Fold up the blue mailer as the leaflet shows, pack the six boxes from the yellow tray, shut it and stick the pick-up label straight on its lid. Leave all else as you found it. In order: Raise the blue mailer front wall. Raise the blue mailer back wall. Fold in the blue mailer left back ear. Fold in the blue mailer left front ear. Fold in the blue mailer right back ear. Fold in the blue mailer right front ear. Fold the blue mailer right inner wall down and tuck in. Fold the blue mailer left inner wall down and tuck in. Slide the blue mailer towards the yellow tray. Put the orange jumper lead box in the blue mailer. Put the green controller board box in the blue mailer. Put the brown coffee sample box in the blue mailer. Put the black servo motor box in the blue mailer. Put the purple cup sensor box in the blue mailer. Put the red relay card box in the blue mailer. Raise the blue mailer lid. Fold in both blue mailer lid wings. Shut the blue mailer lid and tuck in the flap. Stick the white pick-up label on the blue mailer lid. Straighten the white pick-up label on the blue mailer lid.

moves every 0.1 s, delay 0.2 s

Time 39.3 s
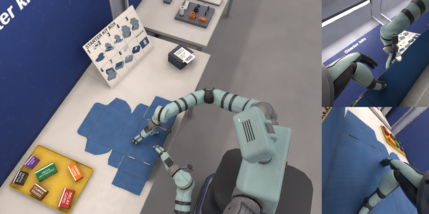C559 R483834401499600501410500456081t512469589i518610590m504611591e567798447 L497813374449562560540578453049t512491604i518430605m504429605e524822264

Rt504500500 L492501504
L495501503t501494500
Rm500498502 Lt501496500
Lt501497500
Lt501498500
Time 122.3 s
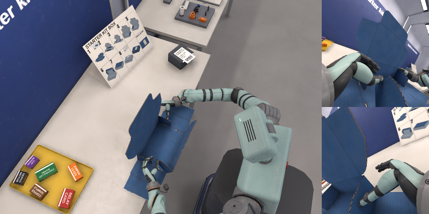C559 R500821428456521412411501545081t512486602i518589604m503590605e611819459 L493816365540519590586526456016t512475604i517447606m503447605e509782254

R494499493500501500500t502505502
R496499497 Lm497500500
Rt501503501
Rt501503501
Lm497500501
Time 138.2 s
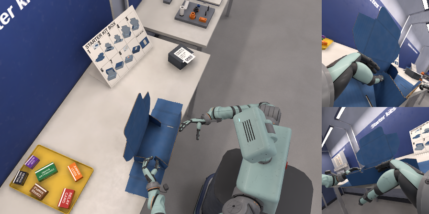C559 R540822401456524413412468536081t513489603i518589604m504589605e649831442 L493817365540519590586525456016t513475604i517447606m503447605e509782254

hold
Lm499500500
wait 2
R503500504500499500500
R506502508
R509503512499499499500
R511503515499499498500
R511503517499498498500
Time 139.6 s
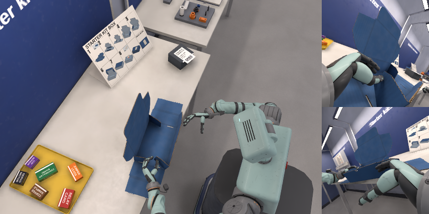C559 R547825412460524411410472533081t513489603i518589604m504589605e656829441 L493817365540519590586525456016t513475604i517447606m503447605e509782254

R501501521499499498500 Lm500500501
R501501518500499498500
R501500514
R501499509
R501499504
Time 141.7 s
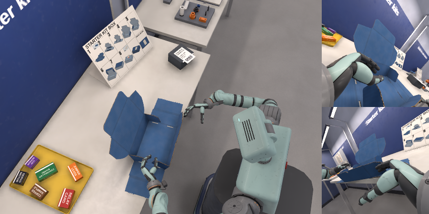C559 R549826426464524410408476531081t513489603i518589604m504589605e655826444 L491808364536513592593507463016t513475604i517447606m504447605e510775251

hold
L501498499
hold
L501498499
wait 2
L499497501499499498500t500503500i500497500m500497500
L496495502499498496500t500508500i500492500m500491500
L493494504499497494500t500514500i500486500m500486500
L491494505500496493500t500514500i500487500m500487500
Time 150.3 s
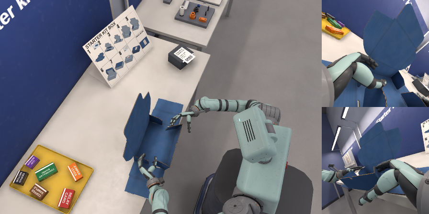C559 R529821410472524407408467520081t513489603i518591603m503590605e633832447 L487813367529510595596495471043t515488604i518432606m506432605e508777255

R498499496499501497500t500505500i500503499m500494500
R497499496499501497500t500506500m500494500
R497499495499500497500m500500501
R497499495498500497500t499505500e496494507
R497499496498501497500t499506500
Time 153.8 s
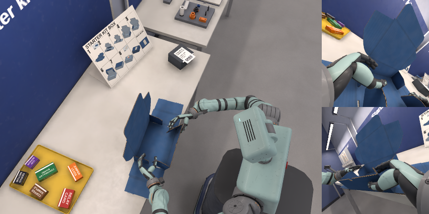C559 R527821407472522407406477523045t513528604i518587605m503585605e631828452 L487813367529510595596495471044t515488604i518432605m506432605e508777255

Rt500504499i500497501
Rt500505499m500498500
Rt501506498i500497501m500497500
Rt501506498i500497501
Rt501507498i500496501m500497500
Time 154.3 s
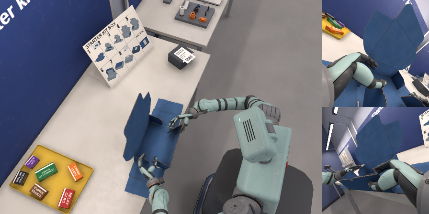C559 R527821406472522407406477523041t513529603i518584606m504582605e631828452 L487813367529510595596495471044t515488604i518432605m506432605e508777255

Rt501507498i500496501m500497500
Rt501507498i500496501
Rt501507498i500495501m500497500 Lt498502500
Rt501507498i500495501m500497500
Rt500507497i500494501m500496500
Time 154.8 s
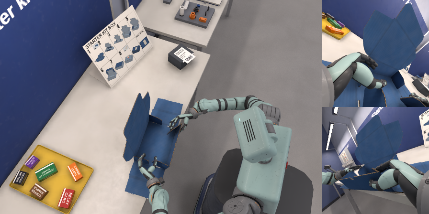C559 R527821406472522407406477523033t514534602i518580607m504579605e631828452 L487813367529510595596495471044t514488604i518432605m506432605e508777255

Rt500508497i500494501m500496500
Ri500494500
Rt501507498i500494500m500497500
Rt501506498i500494500m500497500
Rt501507497i500494499m500496499 L500502500
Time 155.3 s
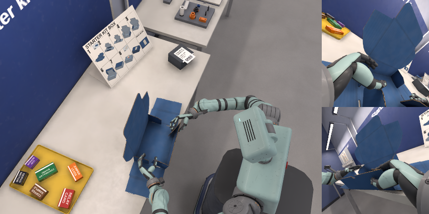C559 R527821407472522407406477523021t513541600i518574608m504574605e631828452 L487813367529510595596495471045t513489604i518432605m506432605e508777255

Rt501507497i500493499m500496499 Lt500501500i500499500m498498500
Ri500493499m500496500
Rt501506498i500493499m500496500
Rt501512498i500488497m500490499 Lm497498500
R501499499t501513497i499487496m500491498 L500499500499500496500
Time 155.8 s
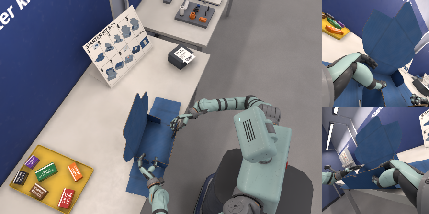C559 R527821407472522407406477523008t514547598i518567607m504569605e631828452 L487813367529510595596495471046t513490604i518431605m506431605e508778255

R503499497500501500500t502514496i499486496m500492498 L500496500498500494500m496498500
R506500496500502500500t502517492i499485496m500491498 L500496499499500494500m496498501
R508500495t503517491 L501498499499501497500m495498501
R509500493500502500500i500484496m500490498 L503500499499502499500
R510501493500502500500t503517490 L503500498500503499500m496499500
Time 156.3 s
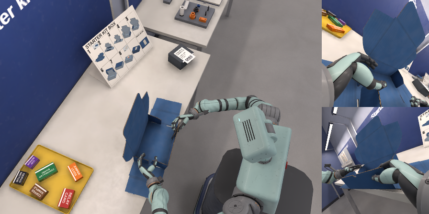C559 R528821406470522407406477525004t513548602i517565605m503564605e633828452 L487812367530510595595489471047t513490604i518431605m505430605e508775255

R510501494500502500500m500489497 L504501498500503498500
R510500494500502500500 L504501498500503498500m497501499
R509500494500502500500 L504501498500504499500
R509500493500503500500t505518490i500486497 L504501499500504499500
R509501493500503499500 L504501499500503498500
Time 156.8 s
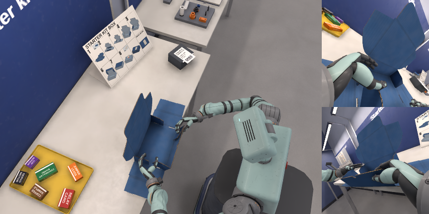C559 R532822403467522408407477528004t512548602i518563605m503565605e638827451 L488811366534510594594489467048t513491604i518431605m503429606e509776253

R509500493500503499500 L505501499500503498500m498501500
R509500493500503500500e507498500 L505501499499504499500
R509500493500503500500 L505501498499504499500
R508500493499503499500 L505501498500503499500
R508500492499503499500t506519490i499488497e508508488 L504501498500502499500
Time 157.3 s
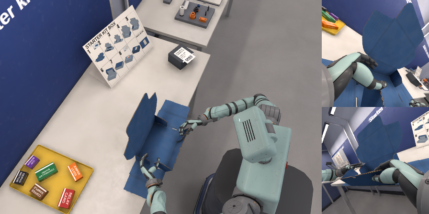C559 R537823399461522411409476534004t512547602i518562605m504565605e643825452 L491811366541510591591489460048t513491604i518431605m503429605e510778252

R506500494500502500500 L503501499500502498500
R504499496500501500500 L503501499m499501500
L502501499499501499500t498500500
hold
L501501500
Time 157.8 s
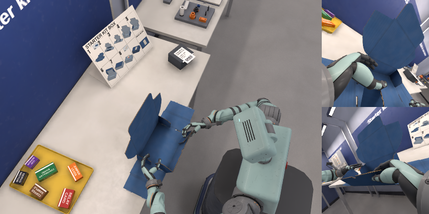C559 R540823396456522413411476539004t512547602i518562605m504565605e648828446 L492811365545510589589489456048t514491604i518431605m503430605e510778251

Rt507520489m500488496 Lt498501500
hold
L500501500
L499502500
R500499500500500498500 L499503500t498501500
R499499500499500497500 L500505500
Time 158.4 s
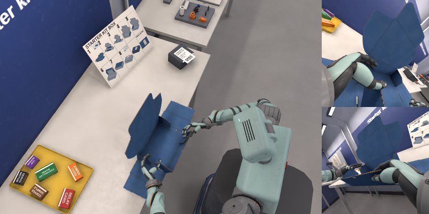C559 R540823396456522413411477539004t512547602i518562605m504565605e648828446 L492811365545510588589489456048t513491604i518431605m503431605e510778251

R498498500498500496500 L500505500
R497497501498500495500 Lt497500500m498498501
R496497501497500495500 Lt497501500m497497501
R496497501497500494500 Lt497501500
R496497502497500494500 Lm496496500
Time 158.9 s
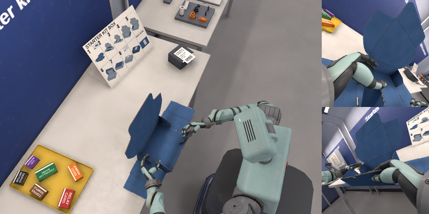C559 R539822396457522412410482539004t512546602i518562605m504565605e647831444 L492812365545510589589490456046t513491605i518431605m505433605e510778252

R495497502497500494500 Lt501500500
R495497502497500494500 Lm496496500
R496497502497500494500 Lm495496500
R496498502498500494500 Lt501500500m495495500
R496498502498500494500
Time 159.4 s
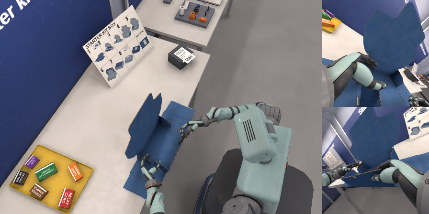C559 R537821397460521411409495540004t513546603i518562605m504564604e644832443 L492812365545510589589490456047t511491605i518431605m505432606e510778252

R496498502498500496500
R497498501499500497500 Lm495495500
Lm495495499
Lm494495499
R500499500
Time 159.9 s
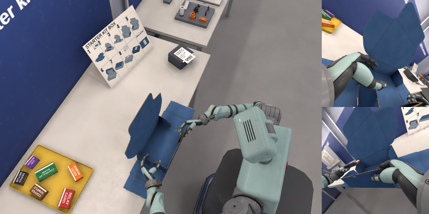C559 R535820398462521410409504540004t514546603i518562605m504563604e641832444 L492812365545510589589490456047t512491605i518431605m504432606e510778252

Lm494494500
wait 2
R499499500 L501505500501500501500m494494500
L501506499503501505500
R499499500 L501507499503501506500
R498498500 L500507499503501505500
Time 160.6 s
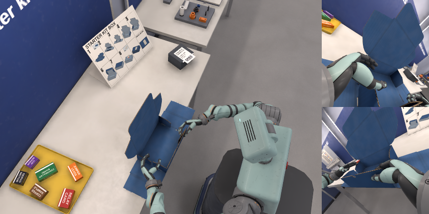C559 R535820398462522410409505540004t514546603i518562605m504563604e640832444 L492812365545510589589493455048t512491605i518431605m503431605e510779252

Re499502497 L500506499503501504500
Rt505519490i499487497 L500506499502501504500
L500505499501500502500m495496501
L500505500501500500500m496496501
L500504500500500499500
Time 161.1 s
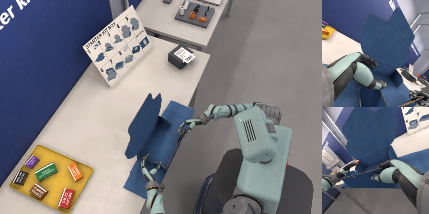C559 R535820398462522410409505540004t514546603i518562605m504563604e640833444 L492814365546510588588508453049t513491605i518431605m503429605e510782252

Lm496498500
Lt497500500m497499500
hold
Rt503515493i499490498m500492498 Lt496501499m497499499
Rt501505498i500497499m500497499 Lm497500499
Rt500499500i500501500m500501500
Ri500501500m500501500 Lt495502500
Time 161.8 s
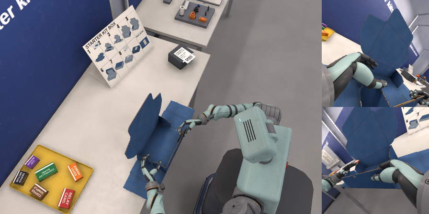C559 R534820398462522410409505540004t514546603i517563605m503563604e640833444 L492814365545510588588510454047t515490605i518431605m503429606e510783252

Rt500498500i500502500m500502500 Lm497499500
Rt501498500i500502500m500502500
Rt500492500i500506500m500506500 Lt495502500
Rt500479501i500512500m500511500
Rt500473502i500520500m500515501 Lt494502499
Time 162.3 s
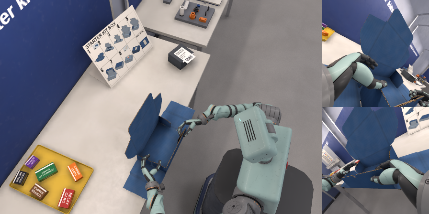C559 R534820398462522410409505540010t514543603i518566605m503566605e640833444 L492814365546510588588510454047t514490605i518431605m503430605e510783252

Rt499468501i500518499m500518500 Lt494502499
Rt499475500i500508500m500515500 L500504499m498500500
Ri500502500m500511500 Lt494503499
Ri500498501m500504500
Rm500498500
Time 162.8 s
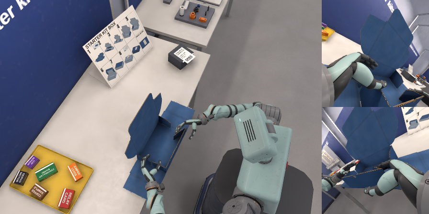C559 R534820398462522410409505540067t513508605i518587605m503588605e640833444 L492814365546510588588510454047t513490604i518431605m503430605e510783252

Rm500495500
Rt500499500m500495500 Lt494504499
Ri500499500m500495500
Rm500495500 Lt493504500
Ri500499500m500495500 Lt493505500
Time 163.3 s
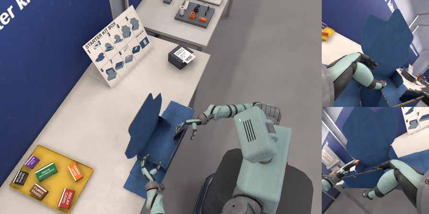C559 R534820398462522410409505540070t513503604i518586605m503587605e640833444 L492814365546510588588510453047t513490604i518431605m504431605e510783252

Rm500496500
hold
Ri500499500m500497500 Lm497499500
Ri500498500 Lt493503499
Ri500497500m500497500
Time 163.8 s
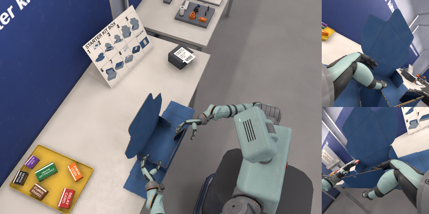C559 R534820398462522410409505540068t513503604i518585605m503581605e640833444 L492814365546510588588509453048t513492605i518431605m504431605e510783252

Ri500496500
Ri500496500
Ri500496500 Lm497498501
Rm501500500
R500499501m500501500
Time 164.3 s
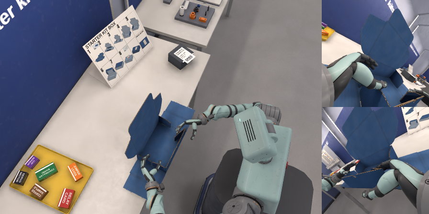C559 R534820398462522410409505540064t513503604i518580605m503579605e640833444 L492814365546510588588509453048t513491605i518431605m504431605e510783252

R498499507500502500500m499500500 Lt492503499m497499500
R497499513500504501500m500498500
R500499520500504501500m500497500
R504498526 Lm497499499
R509498529501501500500
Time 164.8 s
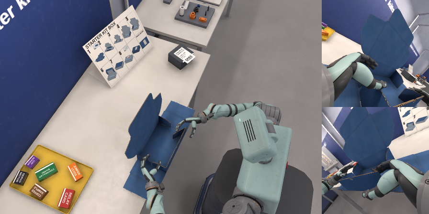C559 R534820403458521412410504543063t513503604i518578605m503578605e641832444 L492814365546510588588509453048t513491605i518431605m503430606e510783252

R512499530i500499500m500499500e518478516 Lm497499499
R517502527502501503500i500498500
R522505523504502507500 Lm497499500
R525508519505503510500 Lt493503498
R526509517506503512500
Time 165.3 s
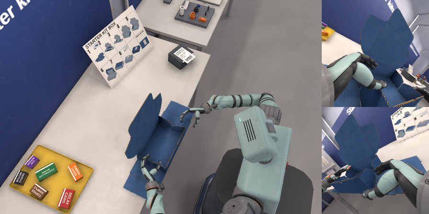C559 R541820418456523413411500546061t513503604i518576605m503576605e651822452 L492814365546510588588509453048t512491605i518431605m503431605e510782252

R526509516507503512500
R526510515507503512500 Lt493505499
R523515513507503513500
R519521511508503514500 Lt493506499
R517523509509503515500
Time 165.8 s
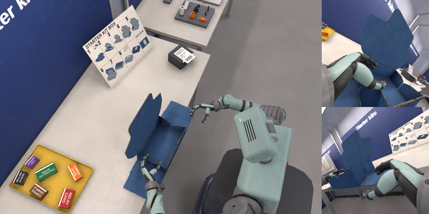C559 R555827428445523419417475550060t513503604i518576605m503576605e665829432 L492814365546510588588509453046t512489604i518431605m503431605e510782252

R515524508508503514500 Lt494507500
R510526508508503514500
R504526507509503514500
R494525505509503514500
R485522504509503513500 Lm498498501
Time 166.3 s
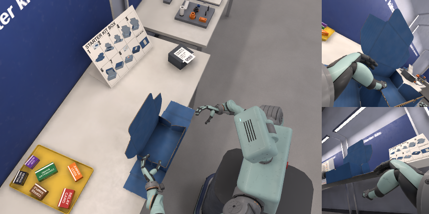C559 R562841434434518427432445548060t513503604i518576605m503576605e661839411 L492814365546510588588509453049t512492605i518431605m503431605e510782253

R479512503508502510500
R476502503507500507500
R480498503505500504500 Lt493503499
R487498502503500502500
R494499500
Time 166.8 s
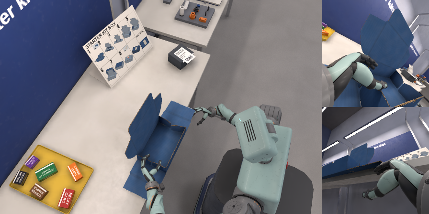C559 R552848437428515432446426540060t513503604i518576605m503576605e645845409 L492814365546510588588509453049t513492605i518431605m504430606e510782252

Lm498499499
Lt493503498
hold
R500499500 Lm497499500
Lt493504499
hold
R501499501
Lt493505499
R500499500
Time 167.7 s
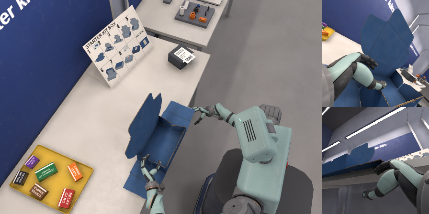C559 R550848437428515432447425539060t513503604i518576605m503576605e641846410 L492814365546510588588509453047t513490604i518431605m504430605e510782252

hold
hold
R500494499501500501500 Lt493505500
R500488499502500502500 L501503500499500498500
R500484499503500502500 L500503500499499497500
R500480500504500503500 L500503500499499496500t494504499
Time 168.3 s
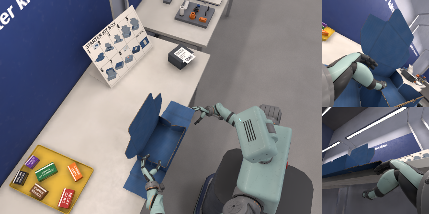C559 R550847437428515432448424538060t513503604i518576605m503576605e641846411 L492814365546510588588509453048t513491604i518431605m503430605e510782252

R500478500505499504500
R498477501506499504500
R497476500507499504500 Lt496502499
R496476498509498504500 Lt497501500
R496477496510497503500
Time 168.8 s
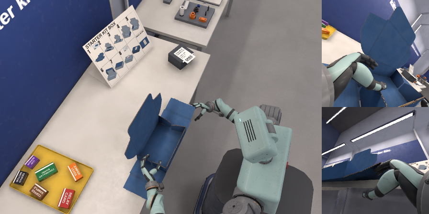C559 R549836438428518433452418530060t513503604i517575606m503576605e642845412 L492814365545510589589506454050t511493604i518431605m504431605e510782252

R495478495511497503500 Lt497500500
R494479494512496503500 Lt498500500
R494480493512494502500
R492482491511493501500i501502499
R491484491511493501500 Lt498500499
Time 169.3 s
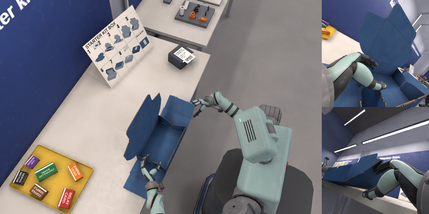C559 R547825435431528433455411509060t513503604i517575605m503576605e640844419 L492814365545510589589506454049t511492605i518431605m504430605e510782252

R490485491512493501500 Lt499500499
R488486492511493501500i501502500 Lt499500499
R488488493511492501500 Lt499500500
R487490494511492501500 Lm496499500
R485492494510492501500
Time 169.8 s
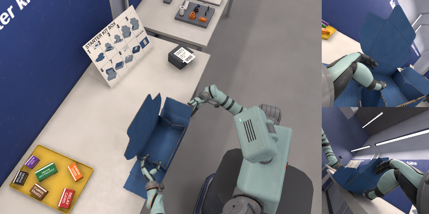C559 R541817431440542432457411483060t513503604i518575605m503576605e634841431 L492814365545510589589507454048t512491604i518431605m504430605e510782252

R483494493509491501500i500502500 Lt499500500
R481495492509490501500
R479496493508490501500
R479498496507490501500i499502501
R480500498506492501500 Lm496500500
